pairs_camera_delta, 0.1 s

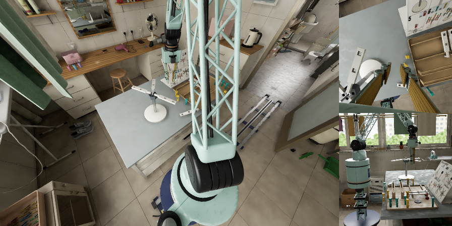R 8 -275 932, -2 63 78, 97 -18 17, 35. Base. Camera 1643, 0 -61 -79

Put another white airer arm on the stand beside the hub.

position x=+52 y=-14 z=+39 rotation rx=+1.5 ry=-1.7 rz=-3.8 grip=-3 | base forward=+0 left=+0 turn_left=+0.0
